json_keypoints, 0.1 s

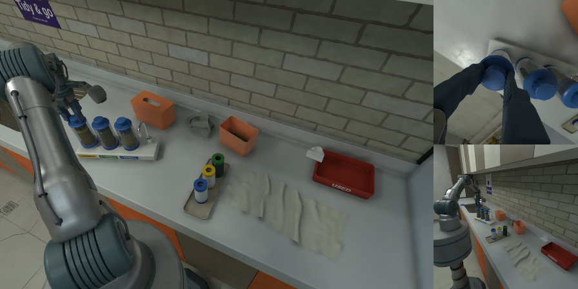R 364 620 212, 0 -1 -100, 50 -87 1, 40. Base. Camera 49 -263 901, 56 34 -76, 53 -85 1
{"arm": {"points": [363.7, 620.7, 332.0, 348.7, 645.8, 211.7, 378.8, 593.4, 212.2]}, "base": [0.0, 0.0, 0.000]}

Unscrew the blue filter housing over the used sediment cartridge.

{"arm": {"points": [366.5, 620.8, 336.2, 350.4, 640.9, 216.3, 382.5, 601.1, 216.2]}, "base": [0.0, -0.1, 0.000]}
